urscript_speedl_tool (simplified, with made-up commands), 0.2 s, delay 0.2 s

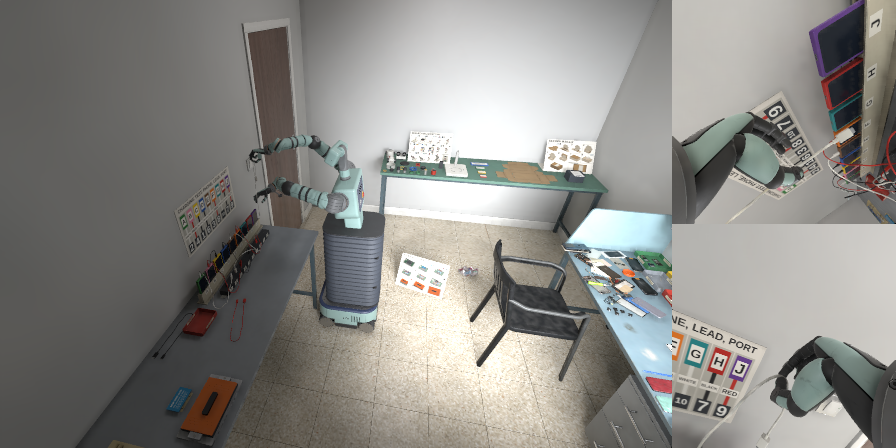R -526 811 1921, -51 84 -17, -79 -39 46, 0, tips 14 32 90, 16 43 92, 6 38 54. L -521 1091 1919, -17 31 -94, 98 0 -18, 28, tips 12 -18 104, 17 -59 105, 4 -60 105. Base. Camera 2147, -1 55 83, 100 1 0

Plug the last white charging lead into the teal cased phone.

right: speedl(in_tool([0.000, 0.000, 0.000, 0.00, 0.00, 0.00]), a=5)
right: rq_move(255)
right: set_thumb([0.000, 0.000, 0.000])
right: set_index([0.000, 0.000, 0.000])
right: set_middle([0.000, 0.000, 0.000])
left: speedl(in_tool([0.000, 0.000, 0.000, 0.00, 0.00, 0.00]), a=5)
left: rq_move(165)
left: set_thumb([0.000, 0.000, 0.000])
left: set_index([0.000, 0.000, 0.000])
left: set_middle([0.000, 0.000, 0.000])
set_base([0.000, 0.000, 0.00])
